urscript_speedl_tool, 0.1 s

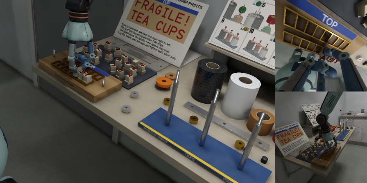R -143 525 894, 0 98 -21, 74 -14 -66, 27, tips 0 28 102, 16 8 147, -16 9 147. Base. Camera 589, 6 56 83, 99 -11 0

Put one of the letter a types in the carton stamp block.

speedl(in_tool([-0.008, 0.016, 0.014, 0.50, 0.28, -0.04]), a=5)
rq_move(234)
set_thumb([0.000, 0.000, 0.000])
set_index([0.000, 0.000, 0.000])
set_middle([0.000, 0.000, 0.000])
set_base([0.000, 0.000, 0.00])
